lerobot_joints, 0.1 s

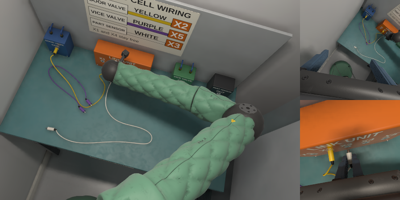R joints 6 71 -36 111 31 -67 87, 601 -591 69, 33 -31 -89, -69 -73 0, 12. L joints 170 -5 -146 145 30 -2 -16, 466 -29 528, 36 -24 -90, -36 -93 11, 110. Torso joints 935. Camera 132 -349 1106, 25 -27 -93, -49 -87 12
{"right_j1.pos": 5.8, "right_j2.pos": 71.1, "right_j3.pos": -36.4, "right_j4.pos": 110.7, "right_j5.pos": 30.9, "right_j6.pos": -66.6, "right_j7.pos": 87.3, "right_grip.pos": 11, "left_j1.pos": 170.0, "left_j2.pos": -5.3, "left_j3.pos": -145.9, "left_j4.pos": 144.7, "left_j5.pos": 30.4, "left_j6.pos": -2.2, "left_j7.pos": -16.3, "left_grip.pos": 100, "t1.pos": 935.2}

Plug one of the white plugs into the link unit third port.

{"right_j1.pos": 6.4, "right_j2.pos": 70.9, "right_j3.pos": -36.3, "right_j4.pos": 109.6, "right_j5.pos": 31.4, "right_j6.pos": -66.2, "right_j7.pos": 86.3, "right_grip.pos": 0, "left_j1.pos": 170.0, "left_j2.pos": -5.3, "left_j3.pos": -145.9, "left_j4.pos": 144.7, "left_j5.pos": 30.4, "left_j6.pos": -2.2, "left_j7.pos": -16.3, "left_grip.pos": 100, "t1.pos": 935.2}
